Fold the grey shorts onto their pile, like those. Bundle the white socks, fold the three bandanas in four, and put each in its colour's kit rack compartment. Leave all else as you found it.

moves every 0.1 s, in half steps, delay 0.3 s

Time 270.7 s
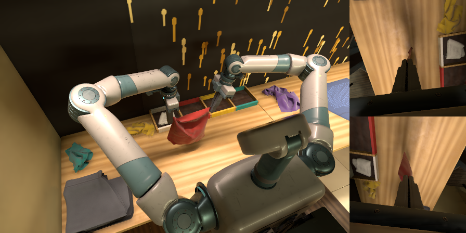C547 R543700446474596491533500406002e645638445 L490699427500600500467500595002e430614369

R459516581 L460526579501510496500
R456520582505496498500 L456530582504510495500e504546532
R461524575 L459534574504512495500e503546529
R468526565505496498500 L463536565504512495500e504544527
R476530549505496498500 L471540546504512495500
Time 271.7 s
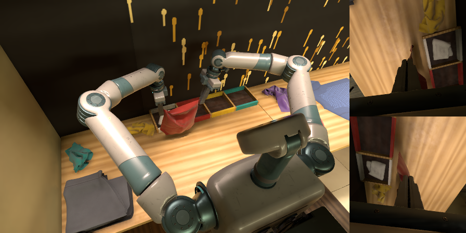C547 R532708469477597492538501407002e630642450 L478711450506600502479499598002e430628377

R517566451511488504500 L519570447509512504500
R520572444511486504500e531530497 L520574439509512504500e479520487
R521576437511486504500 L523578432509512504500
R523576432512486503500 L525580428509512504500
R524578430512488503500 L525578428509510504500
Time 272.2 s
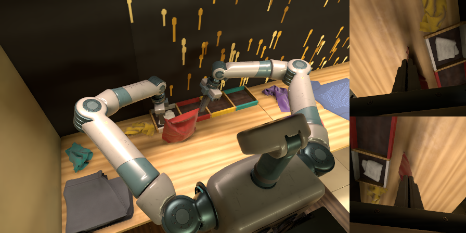C547 R533720464476597498544509411002e633647451 L479723445505600508487493599002e426633375

R525578428512488503500 L526572431509512504500
R523574432514486503500 L524566434509512506500
R522572434514486501500 L523560436510514506500
R522566435515486500500 L522558435510514506500
R522562434516486498500e493534501 L522558435510516506500e484564498
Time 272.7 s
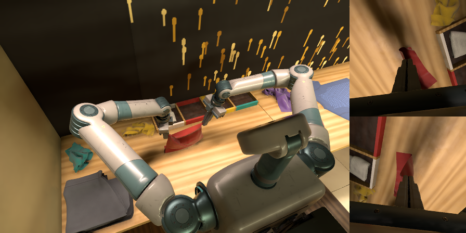C547 R538736451474596504551517416002e638653450 L484739432503599514495486599002e422637373

R522558434519486497500e488534504 L521558437510516506500e477592493
R520556433519484495500 L518558438510516506500e470616484
R519552437519486497500e480554503 L519552443510514506500e472616484
R517548442517486496500e487570501 L520548445509514506500e480608481
R515536452512490496500e493572497 L518538455507512505500e488586487
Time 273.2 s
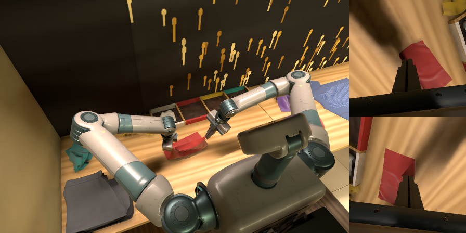C547 R542749439474596512559526424002e639661450 L488751420500598521506479598002e419647372

R511530461510492497500e495564496 L515530463507508505500e493570491
R507518477 L510518476
R503510486
hold
L501498498500502500500
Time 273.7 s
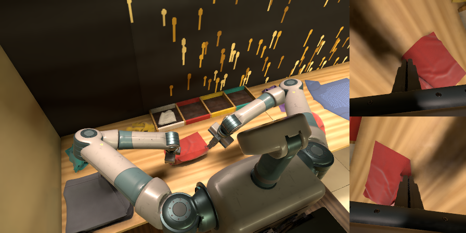C547 R545758428475595519566531432002e637674450 L491760410498596526515474595002e416668369

hold
hold
hold
R501498498502500501500
hold
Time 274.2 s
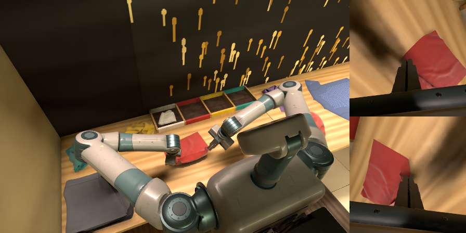C547 R545758428475595520566532432002e637675450 L492760410498596527516474595002e416669369

L500500500
hold
hold
hold
hold
R501504498501498498500e501512498 L501504496e499514497
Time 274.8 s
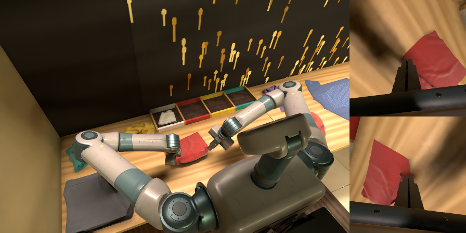C547 R545758428475595520566532432002e637676450 L491760410498596527516474595002e416669369

R503512497501496496500e500524496 L500510494e498524495
R505524493502494494500e499544493 L502518490502502501500e497536490
R506532490503494493500e497556490 L503526486502504501500e496542490
R509538484506492491500e492568488 L505530483501506503500e498546488
R510538480506492490500e488572487 L504534478499506502500e498554484
R511536478507490488500e487574484 L503532475499508502500e497554481
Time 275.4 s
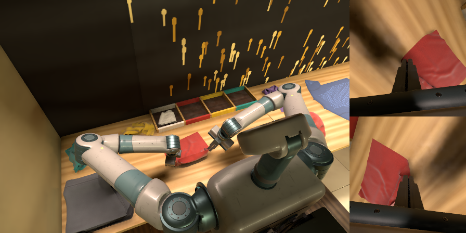C547 R546761428476595520568531434002e637678450 L491762409498596527517474595002e415672368

R512534477507490488500e485570483 L505530472e497554480
R510528474507490488500e483562484 L506524470501508503500e497548480
R511522472507492488500e479552487 L508520469501506503500e499548480
R513518468509494488500 L509518467501508503500e500550478
R514516465508494490500 L510518463e501546481
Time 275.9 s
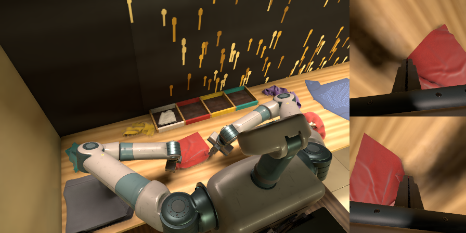C547 R547768424482596522574528439002e635692447 L492769405499596527521474594002e415681365

R515512463508494490500 L511514461499506502500e500540483
R515508463507496492500 L513510462501506503500e500540483
R513504468506498491500 L511504468e502536484
R513502473505498493500 L509504473499504502500e501532486
Le502520490
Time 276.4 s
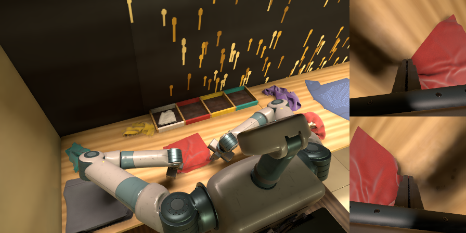C547 R550771418487595527578526444002e630700445 L494772399498596527526474593002e415691361

R504500489 L504500491
hold
hold
hold
hold
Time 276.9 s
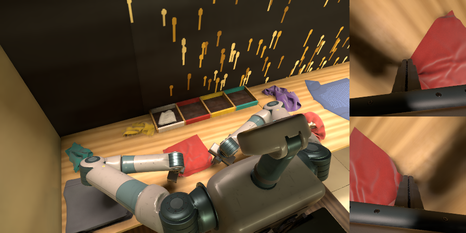C547 R551772414490595529580525445002e626703445 L495773395498596527528475593002e415696359

hold
hold
R504500500
hold
hold
R503498499
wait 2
R497496503500500500514 L501498503500500500511
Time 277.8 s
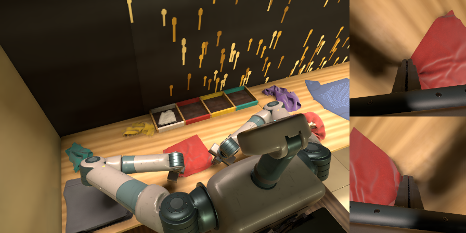C547 R552772414490595529580525445002e626703445 L496773395498596527528475593002e415697359

R491496505500500500522 L503496510500500500522
R488494508 L506492513
R487490506 L506488513
R493482501 L504482506
R498474495 L503474497
R503462488 L502462490
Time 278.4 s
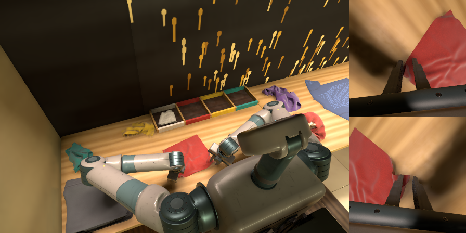C547 R551772415490595529580525445024e625703445 L496773396498596527528475593024e415696359

R504456484 L501454487
R504460489496496499500 L498458488497502501500
R505468493493494497500 L499466491493504501500e495464513
R505474498485490494500 L493472495487506501500
R508474501482486491500e520452515 L491472496482508501500
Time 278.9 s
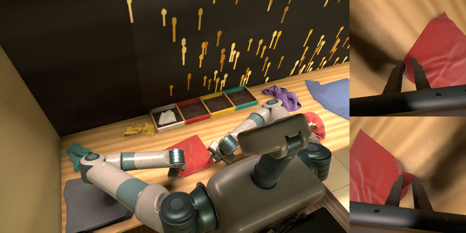C547 R550767414490595529580525445024e624701446 L496767396499596527528475593024e415694361

R510472506477482488500 L484468496477510499500
R512470507473480487500 L480466496472512500500
R515468510471478486500 L477466497472514500500
R518468514471478486506 L477468497472514500506
R521470517477474488500 L477468499478520500500
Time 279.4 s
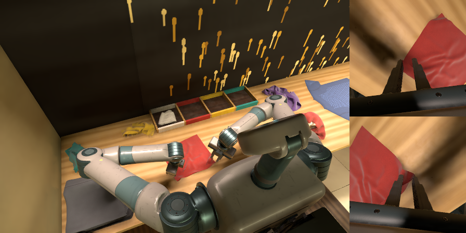C547 R551761414493598520585517449024e626694448 L495761395499598519532483593024e414686363

R522472522483470493500 L471470501485526500500
R523474529491464496500 L465472506491534501500
R526476538496462499500 L459472511496536500500
R528478548498460499500 L452474517497538501500
R529480557500460500500 L448476522500540500500
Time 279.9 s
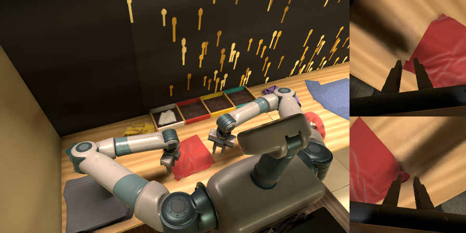C547 R555756417499600502593501462030e632684449 L490755395500600502543498590030e412677363

R529482561500462500500 L446480526500538500500
R527484562502466501500 L448482527500534500500
R524486553500472500500 L454486524502528501500
R520490542500478500500e524478494 L463490517502522501500
R513492527 L476496512
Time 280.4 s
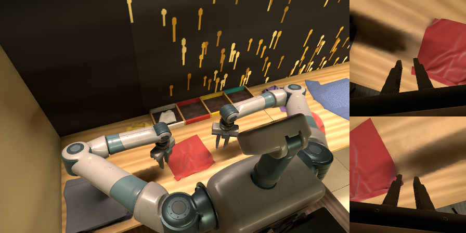C547 R560752427500600500599500488030e642678448 L481751398500600500564500576030e408671357

hold
L496498500499502502500
hold
L501498498
L501498498500500500500
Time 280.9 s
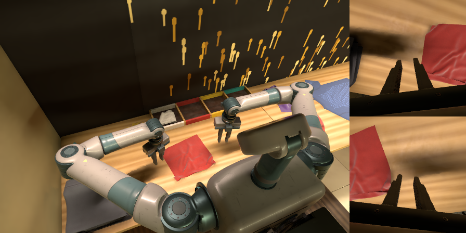C547 R563750435500600500600500502030e647674447 L474749402500600500575499567030e405669353

hold
hold
R499498497501494498500 L504498500500506500500
R496498499501486498500 L506498500500512500500
R494498500500476500500 L512500503500522500500e506492513
R490498498500466500500 L514500503500530500500
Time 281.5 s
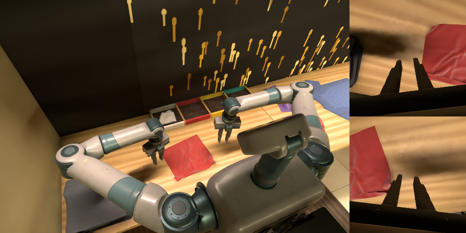C547 R563750435500600500600500502030e647674447 L474749402500600500575500566030e405669354

R486498497502460501500 L517500505500538500500
R484500498502454501500 L519500506500542500500
R482500497500452500500 L519502506500546500500
R481502499500450500500 L519502506500546500500
R480502496500448500500 L519504506500546500500
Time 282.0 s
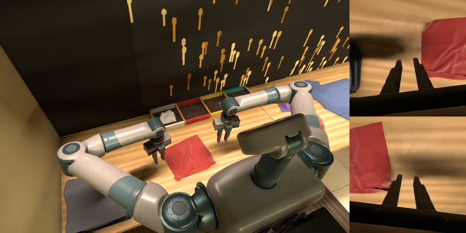C547 R562750435500600500598500518030e645674448 L476749403500600500584500555030e407668356

R482502497500448500500 L521506506500546500500
R482504497500448500500 L521506506500546500500
R482506497500450500500 L521506506500548500500
R480506496500450500500 L521508506500548500500
R480506496500450500500e475496507 L521510506502546501500
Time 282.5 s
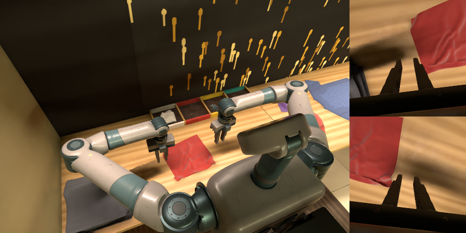C547 R558751435500600500586500550030e641674449 L479750405500600500596500527030e409668360

R480508496500448500500e474496507 L519510506502546501500e516498524
R481508494502448501500e472496506 L519510506500546500500
R479510494502448501500 L521508506500546500500
R480510496502450501500 L521510506500546500500
R479512498500450500500 L521510506500546500500
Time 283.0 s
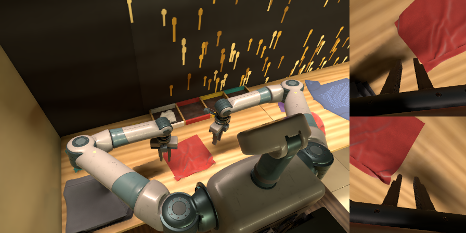C547 R554752435500600500564500577030e636674450 L483752406500600500600500495030e412669364

R479514498500450500500 L521512506500548500500
R476514495500450500500 L520514508500548500500
R476514495500450500500 L520516508500548500500
R476516495500450500500 L521516506500546500500
R478516496500448500500 L521516506500546500500
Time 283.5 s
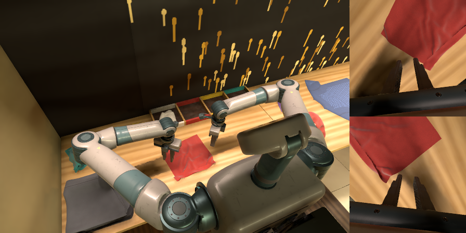C547 R550754434500600500534500594030e632674451 L487754408500600500593500464030e415669368

R478518496500448500500 L519518506501546498500
R478518496500448500506 L519520506501546498506
R478526496500450500500e471506503 L519528506500546500500
R478534496502450501500 L520536504502544501500
R478546496502454501500 L519548506502542501500
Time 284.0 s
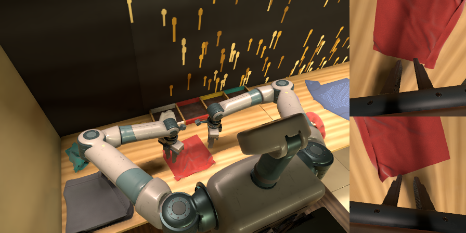C547 R545758434500600500500500600030e626675452 L491758410500600500577500436030e418671372

R480554496502456501500 L517554505500538500500e520524519
R484550498500464500500 L513550505500532500500
R488540497500472500500 L510540502500526500500
R493526497 L506524500
hold
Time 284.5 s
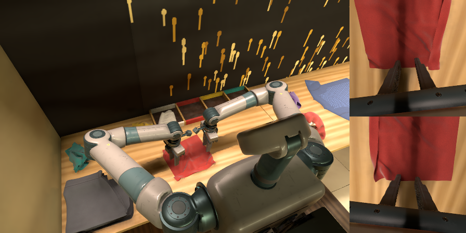C547 R541765433500600501467500594036e621678452 L495766411500600500555500416036e422675375

hold
R501498498500498500500
hold
hold
hold
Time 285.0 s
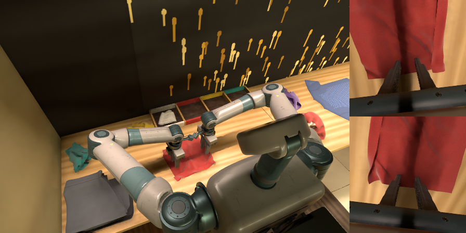C547 R539771433500600500456500590036e618681452 L496771411500600500545500411036e423677377

R501502498 L501502498
R501510498 L501508498
R501516498 L501516498
R501520498 L500518500
R501518498 L500518500
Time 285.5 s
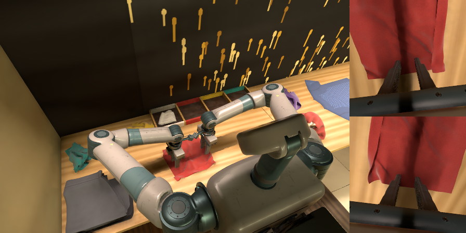C547 R539771433500600500455500589036e618681452 L496771411500600500545500411036e423677377

R501514498 L500512500
R501510498 L501510498
R501506498 L501508496
R501508498
R501506498 L501506498
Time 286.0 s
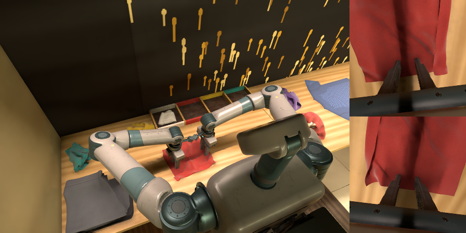C547 R539774433500600500455500589036e618683452 L496774412500600500545500411036e424679377

R501504498500500500494 L501504498500500500494
hold
hold
hold
R501504498500500500494 L501504496500500500494
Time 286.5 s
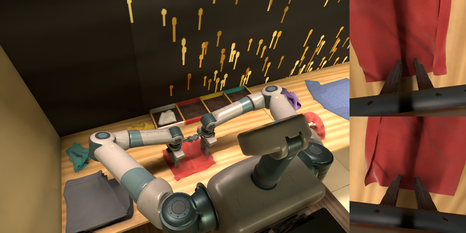C547 R539774433500600500455500589030e618683452 L496774412500600500545500411030e424679377

hold
R501502498
hold
R501504498500500500495 L501504498500500500495
hold
L501502498
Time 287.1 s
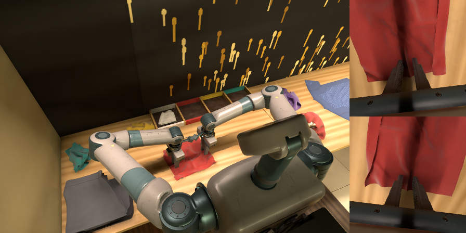C547 R539774433500600500455500589024e618683452 L496774412500600500545500410024e424679377

R501502498
R501502498500500500494 L501504498500500500494
R501504498
hold
hold
R501504498500500500495 L501504498500500500496
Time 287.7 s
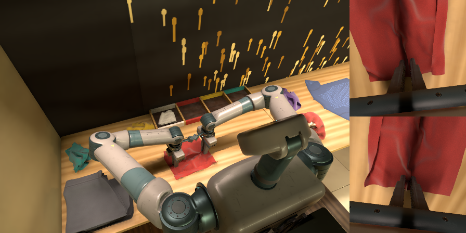C547 R539774433500600500455500589014e618683452 L496774412500600500545500410014e424679377

hold
L499504497500500500497
hold
R501504498500500500495
hold
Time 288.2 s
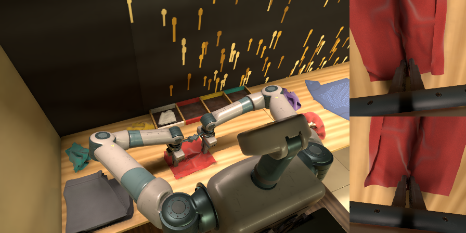C547 R539774433500600500455500589008e618683452 L496774412500600500545500410004e424679377

hold
hold
hold
hold
hold
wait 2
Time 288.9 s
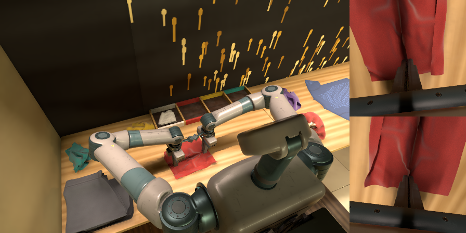C547 R539774433500600500455500589002e618683452 L496774412500600500544500410004e424679377

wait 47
R501490496 L501494496
R501478496 L500480496
R501456498 L501460498500500500495
R501440498 L500438500
R500426500 L501424503
R497420501 L499418502
R498418506502502501500 L498418506
R497418507 L497422507502500501500
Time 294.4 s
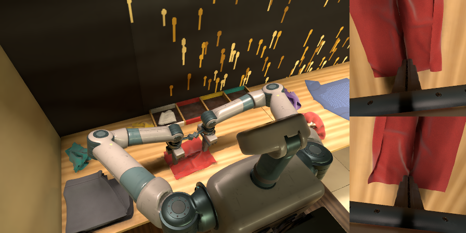C547 R539768433500600500455500589002e619681452 L496768412500600500545500410002e423677376

R494418515506504502500e505448504 L493420517506502502500e495444502
R490418524507504503500e505446504 L488420525509504506500
R484418535511504504500e499442504 L482418540510504506500
R481420542511504504500 L476424549510504506500
R478430549513506505500 L472432558511504504500
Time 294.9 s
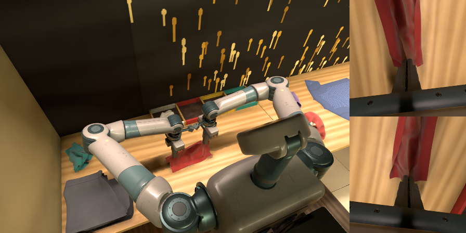C547 R538753435499600502456498590002e620671453 L495753414499600502544502410002e422667376

R474440554513506505500 L469440565513506505500
R475458557514508508500 L469456567515508506500
R476474555516508509500 L470474570516508509500
R479490552518510509500 L471488568518510509500
R481498546518510509500 L474498565520510510500e506496507
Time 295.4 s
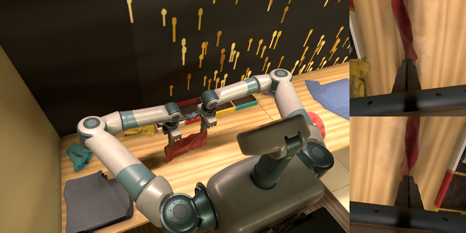C547 R534739444496599510459490591002e619661454 L490739424496599509541510409002e421657376

R484502539518510509500 L478504554518510509500
R488504530514508508500 L485506543514508508500
R493504519 L490504526
hold
hold
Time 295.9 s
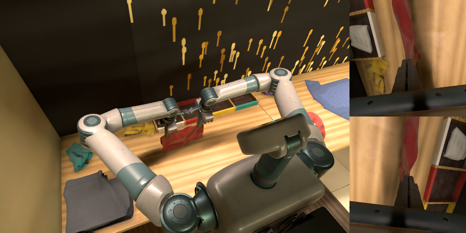C547 R530737454491597521466477591002e619660454 L485737437491597521534522409002e422655376

L500498500502500501500
hold
hold
hold
hold
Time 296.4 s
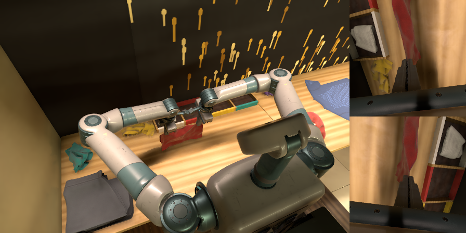C547 R529738456490597524468474591002e619661454 L484738440490597523532525409002e422655377

hold
hold
hold
hold
hold
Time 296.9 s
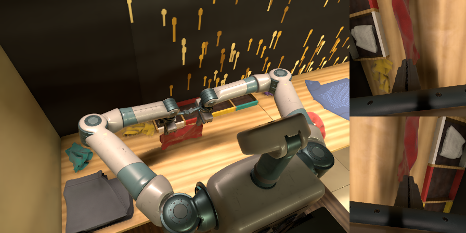C547 R529738456490597524468474591002e619661454 L484738440490597524532526409002e422655377

hold
hold
hold
R501508498506502502500 L501508498506500502500
R501520498512502503500 L501520496510502502500
